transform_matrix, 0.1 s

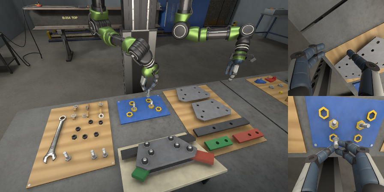R 317 -52 89, 5 -6 -100, 13 -99 7, 0, tips 0 -8 145, 12 12 146, -12 4 145. L 354 450 132, 0 0 -100, 82 -57 0, 55, tips 0 37 146, 12 -36 146, -12 -36 146. Base. Camera 890 -260 537, -74 24 -63, 28 96 4
right matrix: 0.990 0.128 0.055 0.317 0.132 -0.989 -0.064 -0.052 0.046 0.070 -0.996 0.089; gripper: 0.000; thumb: 0.000 -0.008 0.145; index: 0.012 0.012 0.146; middle: -0.012 0.004 0.145
left matrix: 0.575 0.818 -0.004 0.354 0.818 -0.575 0.001 0.450 -0.002 -0.004 -1.000 0.132; gripper: 0.055; thumb: 0.000 0.037 0.146; index: 0.012 -0.036 0.146; middle: -0.012 -0.036 0.146
base: 0.000 0.000 0.000

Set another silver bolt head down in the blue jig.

right matrix: 0.989 0.138 0.060 0.314 0.141 -0.989 -0.050 -0.046 0.053 0.058 -0.997 0.068; thumb: 0.000 -0.005 0.144; index: 0.012 0.006 0.144
left matrix: 0.575 0.818 -0.004 0.354 0.818 -0.575 0.001 0.450 -0.001 -0.004 -1.000 0.132; thumb: 0.000 0.036 0.146
